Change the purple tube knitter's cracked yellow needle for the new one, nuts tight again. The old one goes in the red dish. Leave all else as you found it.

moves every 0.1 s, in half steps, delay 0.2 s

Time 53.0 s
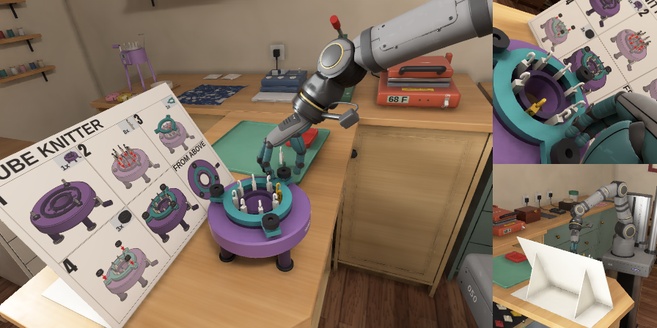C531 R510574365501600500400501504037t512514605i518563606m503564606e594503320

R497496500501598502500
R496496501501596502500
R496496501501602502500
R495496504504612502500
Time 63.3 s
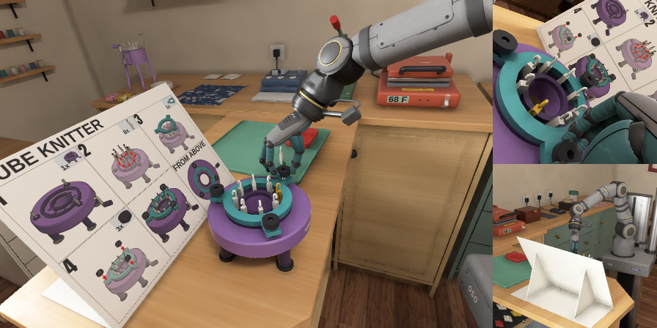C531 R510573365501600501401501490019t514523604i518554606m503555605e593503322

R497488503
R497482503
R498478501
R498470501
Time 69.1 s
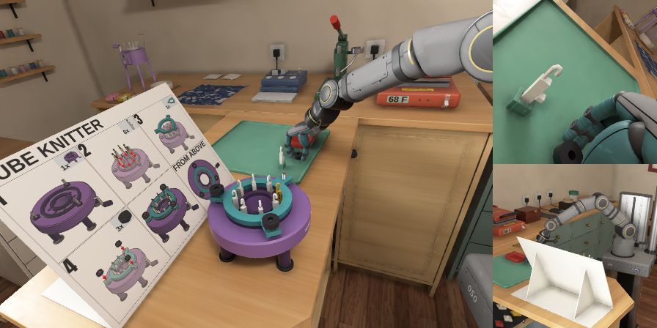C531 R526600423500600499430501572029t513518604i518560606m504561605e582521345

hold
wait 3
R500484500
R500468500
R499454498
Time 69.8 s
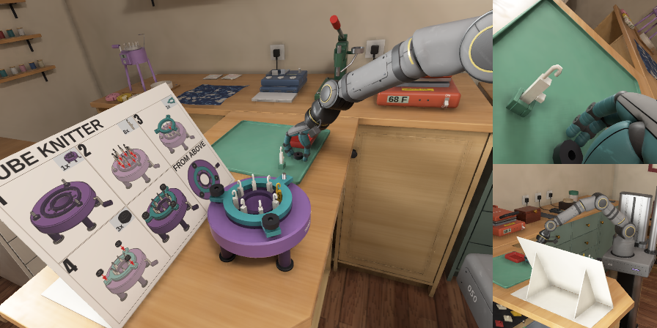C531 R526600423500600499430501572038t512514604i518565605m504565605e582521345

R497446497
R496434493500506500500
R494420487500512500500
R490412482499516498500
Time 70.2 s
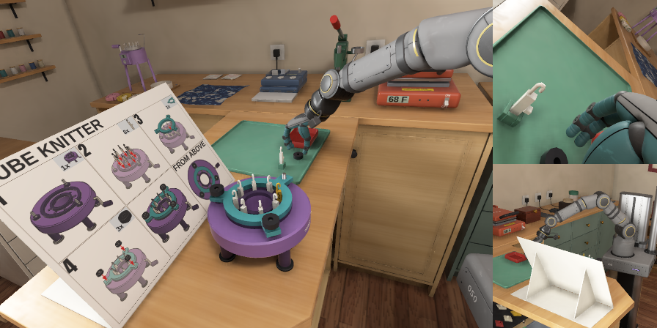C531 R526593423500600499430500572038t512514604i518565605m504565605e582519343

R487412475499518498500
R473426455500522500500
R457444432500528500500
R442458413500532500500
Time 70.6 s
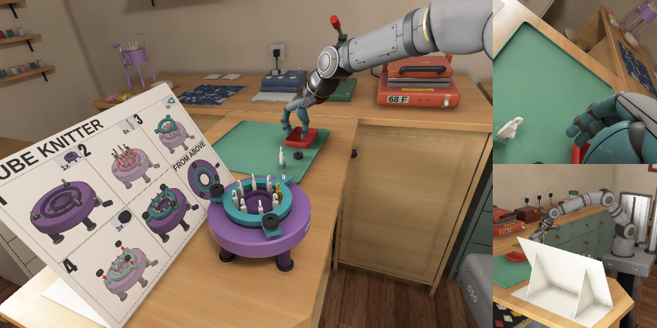C531 R524579420500600499437501577038t512514604i518565605m504565605e581514337

R434462407500534500500
R431466404500536500500
R430466402500536500500
R429468401500536500500
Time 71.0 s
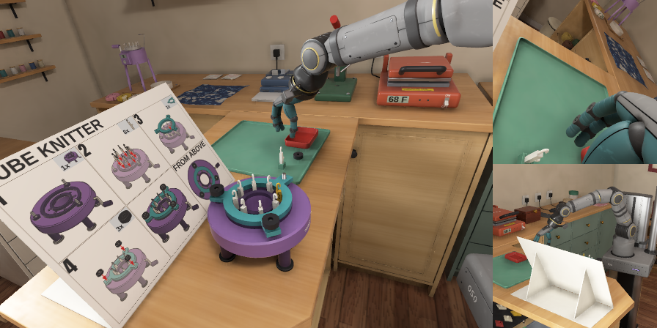C531 R515572407500600499451501587038t512514604i518565605m504565605e578510325

R429468401502536499500
R429466401502536499500
R429464398500536500500
R429466398500536500500
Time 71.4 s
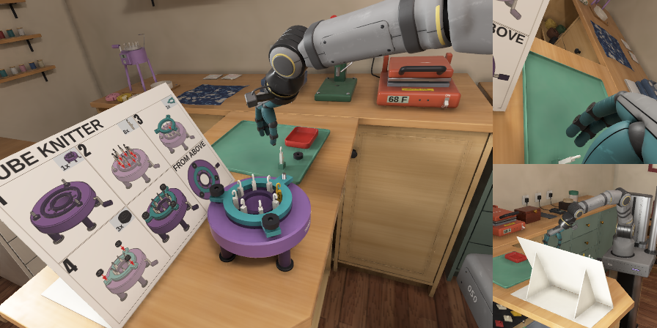C531 R503566391500600499470501595038t512514604i518565605m504565605e573510315

R432470401500536500500
R436490413500534500500
R442510423500532500500
R446526433499530498500
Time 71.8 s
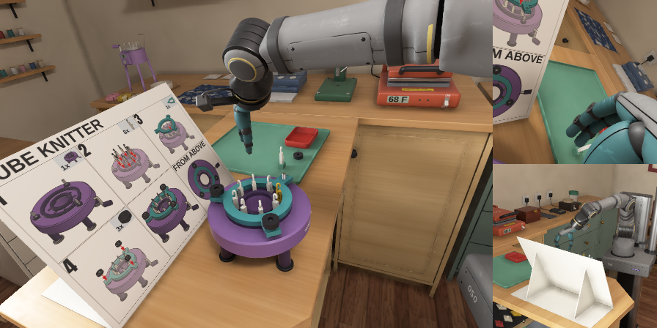C531 R492561375500600500490500599038t512514604i518565605m504565605e566514308

R448532437499528498500
R447534438500528500500
R449532441500528500500
R465524457
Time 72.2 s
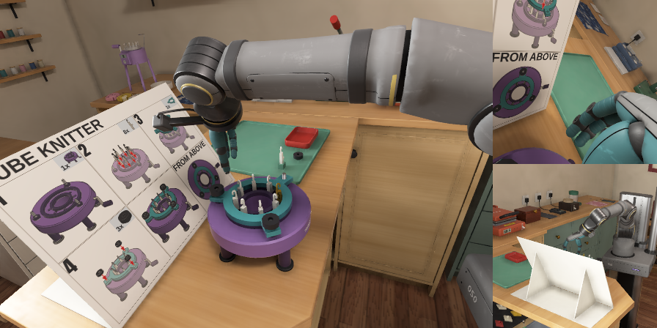C531 R483565363500600500507500600038t512514604i518565605m504565605e557523306

R481514477
R494506492498504501500
hold
hold
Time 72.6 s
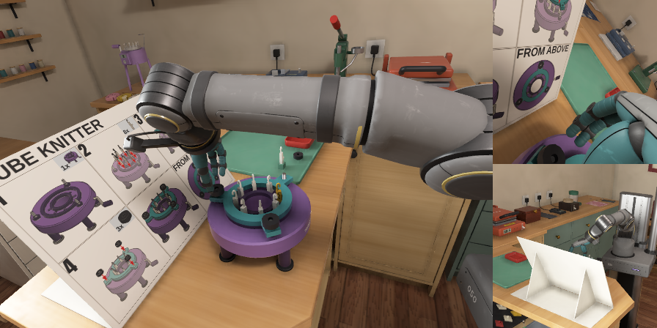C531 R477568357500600500517500599038t512514604i518565605m504565605e550534308

hold
R503510503
R504522505
R501530504
R501532504
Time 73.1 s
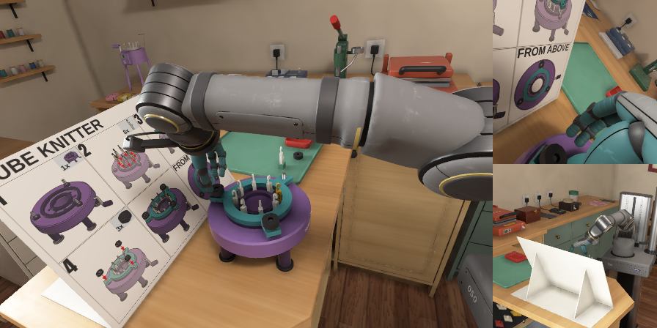C531 R477569357499600499518501598038t512514604i518565605m504565605e549535308

R501524502
hold
R500504500
hold
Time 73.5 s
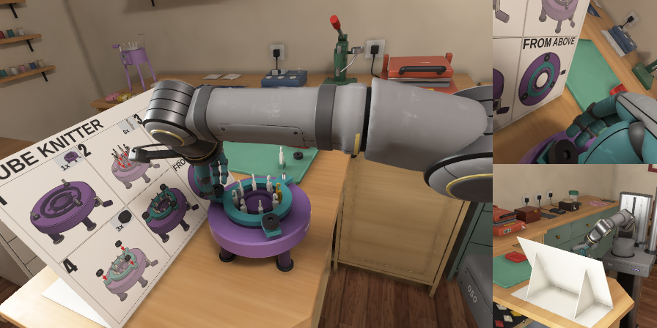C531 R477574357500600499518501598038t512514604i518565605m504565605e550534307

hold
hold
Rt500506500i500496500m500495500
hold
Rt500506500i500496500m500495500
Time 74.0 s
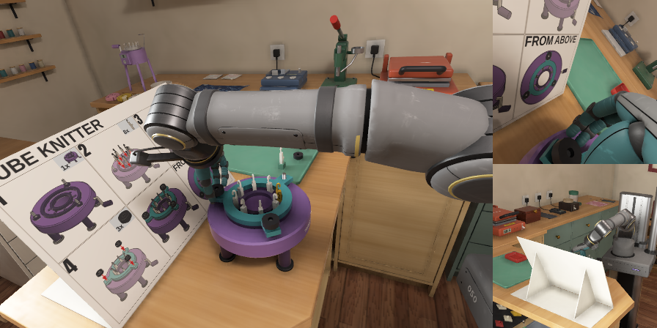C531 R477574357499600499518501598038t512514604i518565605m504565605e550534306

Rt500505500i500496500m500495500
Rt500504500i500496500m500495500
Rt500504500i500496500m500495500
Rt500499500i500496500m500499500
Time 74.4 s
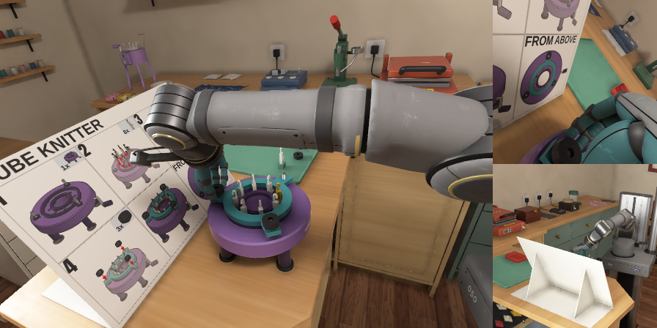C531 R477574357499600499518501598025t513521605i518560605m504558605e550534306

Rt501508498m500497499
Rt503526490i499485495m500491496
Rt505541478i499475489m500485493
R501498502500490500500t504536481i499477490m500487494
R501498502500476500500t503532485i499479492m501487495
R503496503500460500500t503535482i500477490m502486494
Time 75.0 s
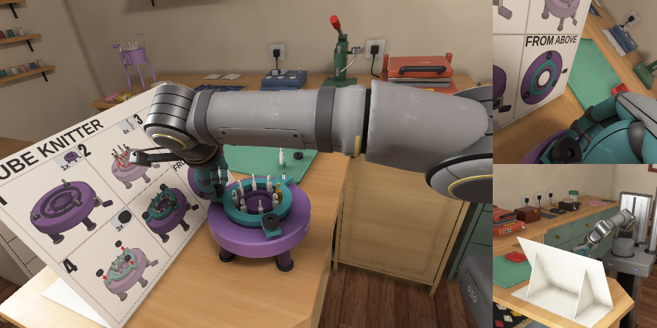C531 R477575357499600499518501598019t514525604i517556605m503556605e550534306

R503498503500452500500t504539478i501474488m502484494
R501498502500448500500t503539478m501485494
R500498503500446500500t501534483i499479492m500487495
R500498503500434500500i499480492
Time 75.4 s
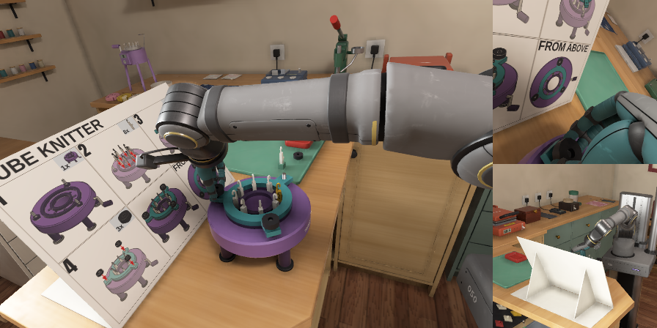C531 R477575357500600499500501600018t515525604i518555604m504555605e553528304

R501498504500414500500
R501498504500396500500t503538479i499477490m502486494
R501498504500384500500t505541475i497475488m502484493
R501500504498380501500t505543473i496475487m501483492
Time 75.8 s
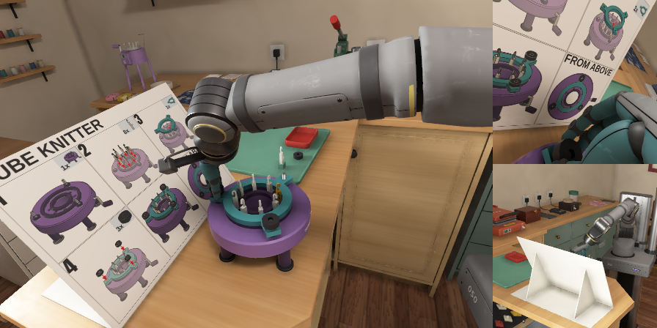C531 R477575357501600499465501594017t513524604i520554605m502555605e560519303

R501500504498380501500
R501498504500380503500
R499498506500378503500
R498498507500378503500
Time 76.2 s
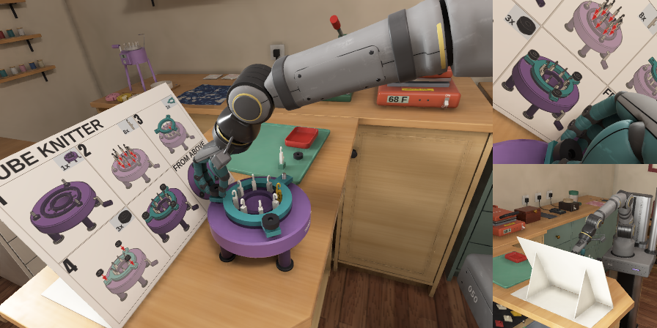C531 R477575356502600499415502553017t513525604i520554604m503555605e570512314

R498498507498378504500
R497498505497378503500
R494498505497376503500
R495498507497398503500
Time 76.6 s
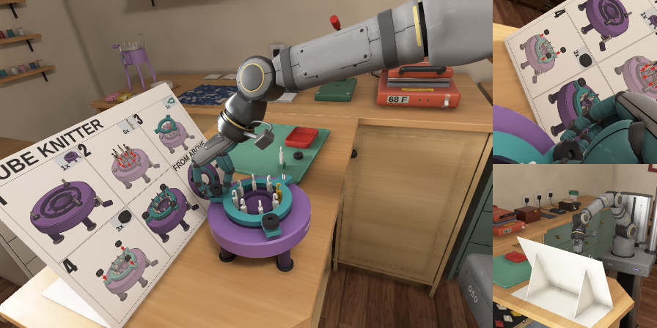C531 R478574356503600501401503488017t513525604i520553604m502555605e572515328

R497500505497434503500
hold
hold
hold
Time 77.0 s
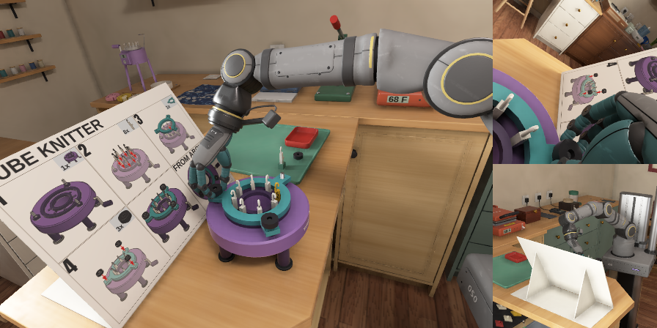C531 R478574357501600501424502435016t514525604i520553604m502554605e564530339

hold
Rt502535482i497481491m502487494
Rt500513496i499493498m501495498
Rt500499500i500501500m500501500
Rt500499500
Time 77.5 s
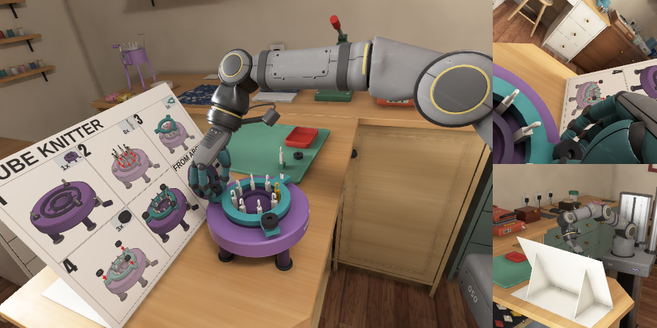C531 R478574357501600501427501432017t514525604i520554604m503555605e563532339

Rt500499500i500501500m499501500
Rt500499500i500501500m499502500
Rt499494499i500505500m500506500
Rt499490500i499511501m501508500
Rt498492500i498511501m501505500
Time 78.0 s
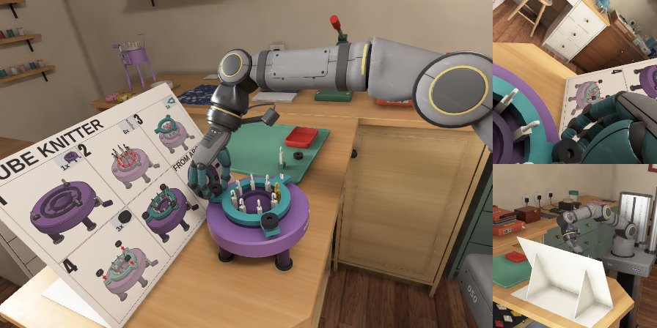C531 R478574357501600501427501432022t515522604i520556605m502557605e563533339

Rt499497500i498505500m501502500
R500496500i499499500
R500486500i499497500m501500500
R497476500500506500500
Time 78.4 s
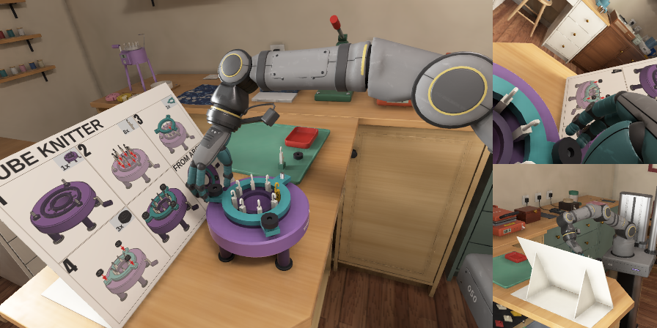C531 R477575357501600500427501432039t513514604i519567605m503564605e563533339

R496478498500534500500
R496486498500568500500
R500494500500598500500
R503498500500614500500
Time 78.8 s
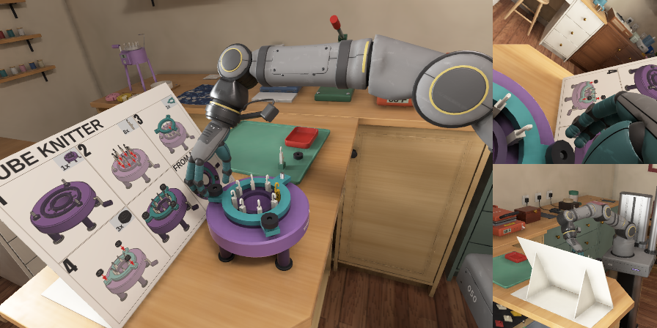C531 R477572357501600500424501435037t513514604i518564605m504564605e563531339

R503500500501622502500
R501500502501626502500
R500498503501626502500
R498496501501626502500
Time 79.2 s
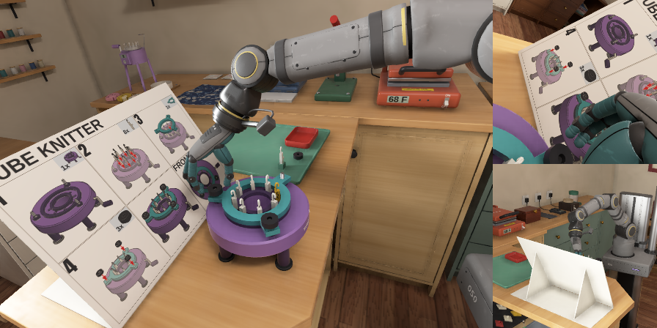C531 R477572356502600500401502488037t513514604i518564605m504564605e572516329

R498494501501626502500
R497494503504628502500
R498494504504628502500
R498494504506628501500
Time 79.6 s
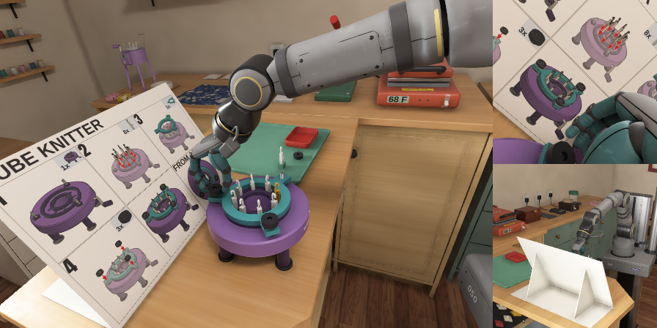C531 R477572357502600497417503555037t513514604i518564605m504564605e570512314

R498496501506622501500
R498496501504614499500
R499502498504598499500
R502514499503566497500
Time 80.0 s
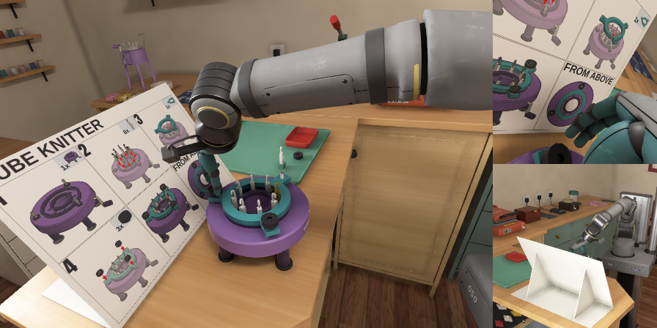C531 R476571358500600497473502596037t513514604i518564605m504564605e559520305

R503524497502536499500
R503520497
hold
hold
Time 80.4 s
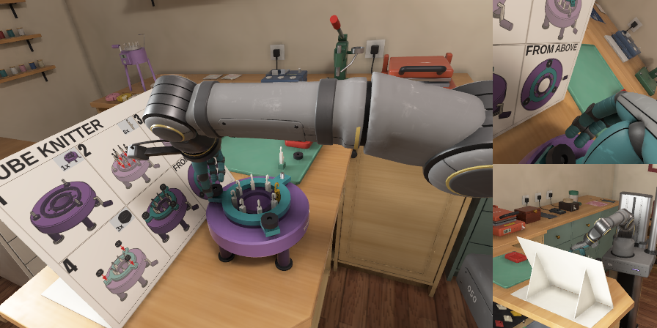C531 R476573358499600499516501599037t513514604i518564605m504564605e550534308

hold
hold
Rt500503501i500496500m500497500
Rt500504501i500494500m500495500
Rt500504500m500495500
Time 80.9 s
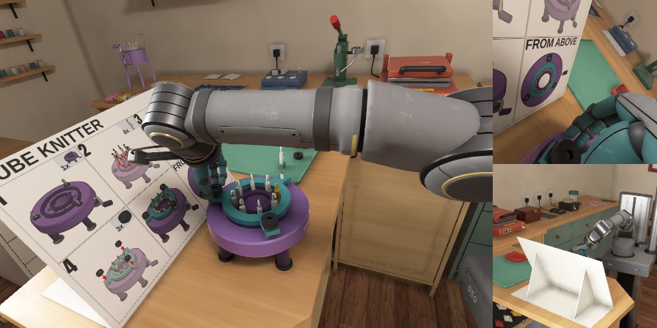C531 R476574358499600499518501598037t513514604i518564605m504564605e549535308

Rt499505500i500494500m500495500
Rt499505500i500494500m500495500
Ri500494500m500495500
Rt500505500i500499500m500495500
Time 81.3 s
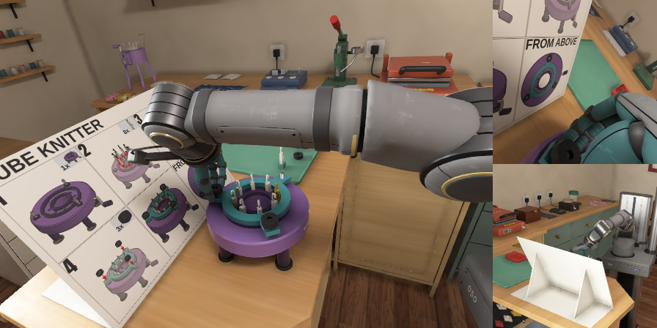C531 R476574358499600499518501598027t513519605i518558606m504558605e549535308

Rt501505498i500495498m500499499
Rt501513496i500491497m500497498
Rt502518494i499487496m500495497
R501498502500492500500t501514496i499490497m500495498
R500498503500460500500t501514496i499489497
R500498500500426500500t501515496m500495498
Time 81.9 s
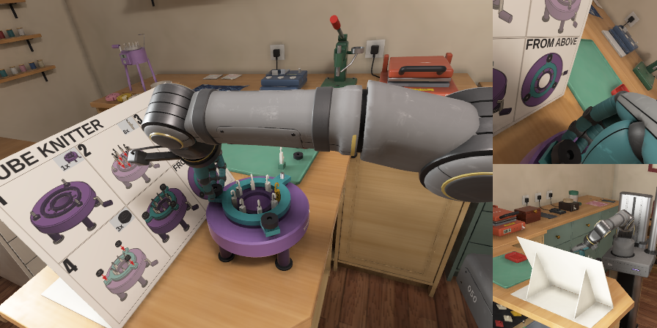C531 R476574358499600499518501598020t513523604i518555605m503555605e549535308

R500498500500396500500
R502498499500382500500t501516496
R502500499500376500500t501518495
R503498497500374500500t501520494i499488496m501495498
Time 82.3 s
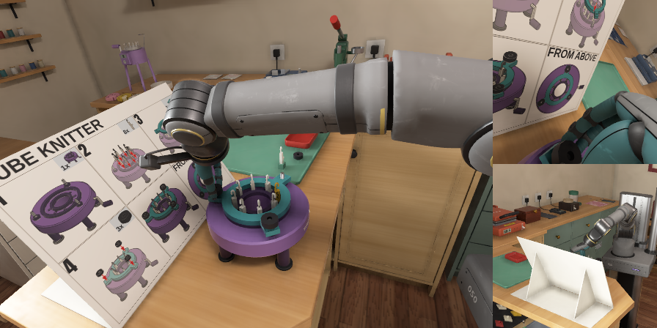C531 R476574358500600499485501599019t513522604i518553605m503555605e556524304

R503498500500374500500i499487495m501494498
R503498500501374502500
R501498502500374503500
R501498502500374503500
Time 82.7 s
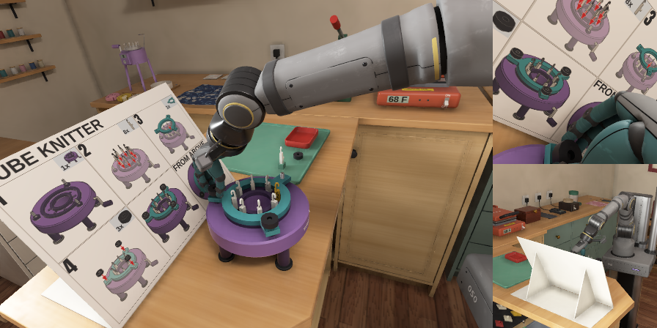C531 R476574357502600499425502566019t513523604i517554605m503555605e568513311

R503496503498372501500
R503496503497372503500
R500496503496372501500
R500496503494378502500
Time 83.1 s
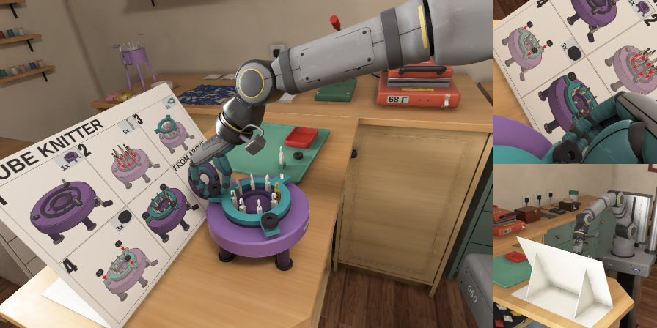C531 R477574356502600501400502502019t513523604i517554605m504555605e572514326

R501498504497408503500
R501498504497446503500
Rt498521493i500488496
hold
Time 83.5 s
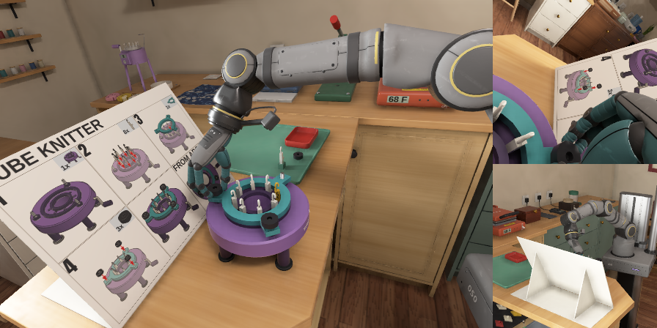C531 R477574356501600501420502439019t515522605i517553605m504554604e565529338

hold
hold
Rt498513496i499493498m500497499
Rt500502500i500499500m500499500
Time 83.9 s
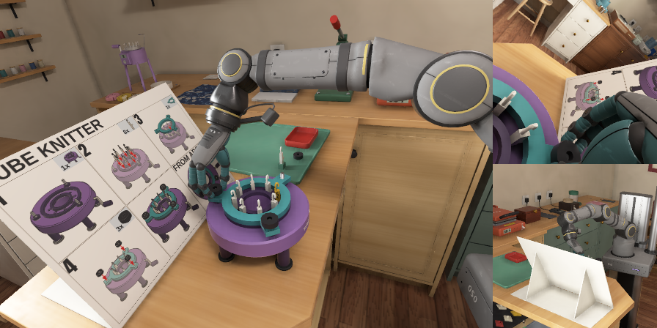C531 R477574356501600501427501432019t514522605i518553605m504554605e563533339

Rt500499500i500501500m500501500
Rt500499500i500501500m500502500
R501500502t500499500i500502500m500502500
Rt500498500i500502500m500503500
R501500502t499493500i500508500m500507500
Rt498494500
Rt498497500m500505500
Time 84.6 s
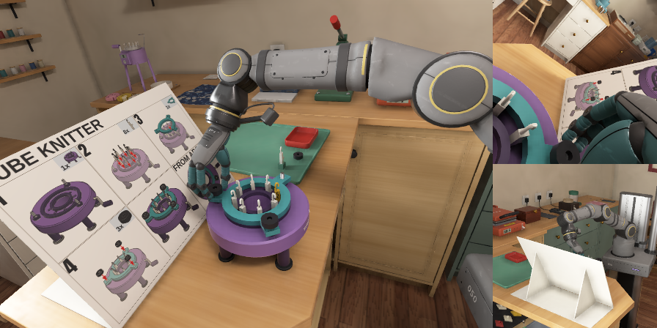C531 R477574357501600501427501432025t515519605i518556605m504557605e563533340

Ri499502500
Ri499501500
hold
R500494500
R502484499
R502478499500514500500
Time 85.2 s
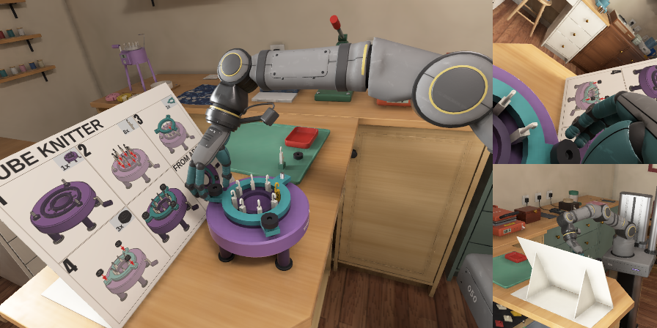C531 R477574357501600501427501432036t513515605i518563605m504563605e563533340

R500482500500546500500
R500490500500580500500
R500496500500606500500
R501498502500620500500
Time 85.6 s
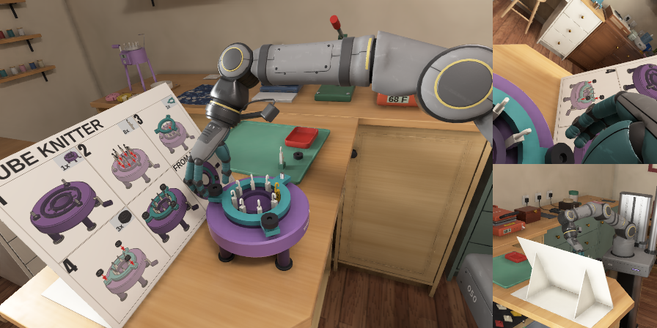C531 R477572357501600501422501438036t513515605i517563605m504563605e565529339

R501500502501624502500
R500498503501626502500
R500496503501626502500
R497496503501626502500
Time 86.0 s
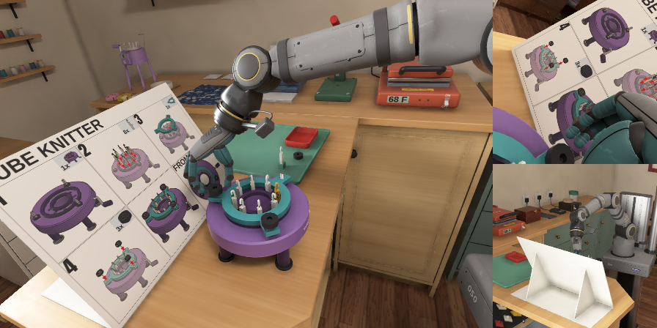C531 R477572356502600500400502495036t513515605i517563605m504563605e573515328

R497494503503628503500
R496496501504628502500
R497494503506628501500
R497496503506626501500
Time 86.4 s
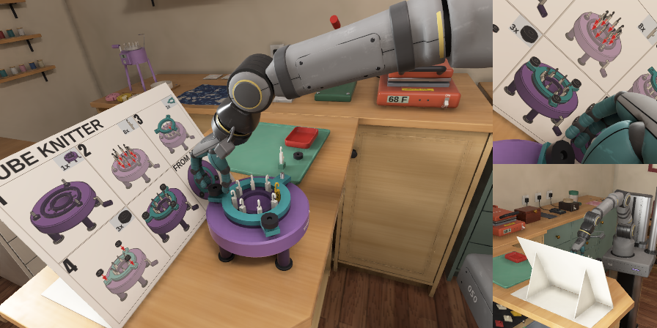C531 R477572357502600497421503561036t513515605i517563605m504563605e570512314

R497496503504618499500
R497498500504610499500
R500506497503586497500
R502518496502554499500
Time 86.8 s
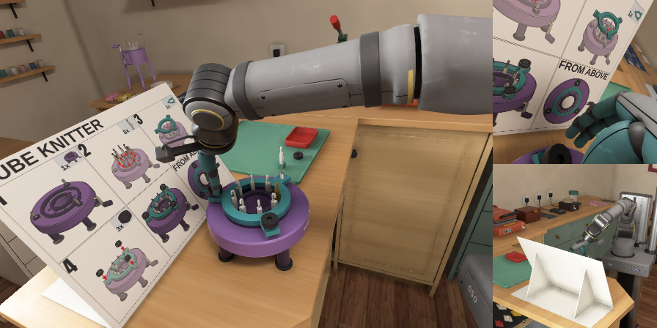C531 R476571358500600498479502598036t513515605i517563605m504563605e558522306

R503520497
R503514500
hold
hold
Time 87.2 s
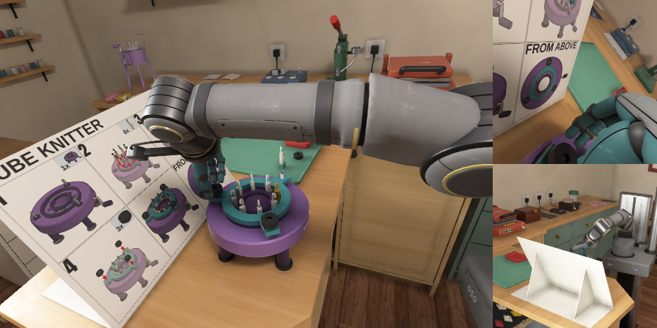C531 R476573358499600499517501599036t513515605i517563605m504563605e549535309

hold
hold
Rt500507499i500495500m500495500
hold
Rt500506500i500495500
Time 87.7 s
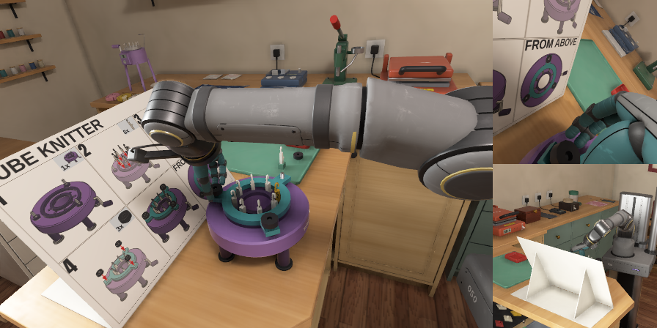C531 R476574358499600499518501598036t513515605i517563605m504563605e549535309

Rt500504500i500494500m500495500
Rt500498500i500495500m500495500
Rt500498500i500494500m500495500
Rt500502500i500498500m499500500
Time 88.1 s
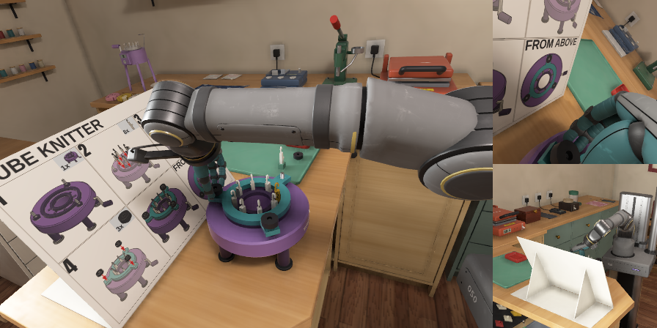C531 R476574358499600499518501598024t513521605i517557606m504557605e549535309

Rt501510498i500494498m500499499
Rt501518495i500490496m500496498
Rt502521493i499486495m501493497
R500498503500482500500t501519494
